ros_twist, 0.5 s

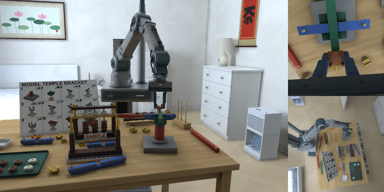R 612 210 944, 0 0 -100, -6 -100 0, 31. Base. Camera 1716 80 1217, -98 5 -20, 5 100 1

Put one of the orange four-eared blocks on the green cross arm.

twist: {linear: {x: -0.001, y: 0.000, z: -0.015}, angular: {x: 0.00, y: 0.00, z: 0.00}}
gripper: {position: 0.026}
cmd_vel: {linear: {x: 0.000, y: 0.000}, angular: {z: 0.000}}
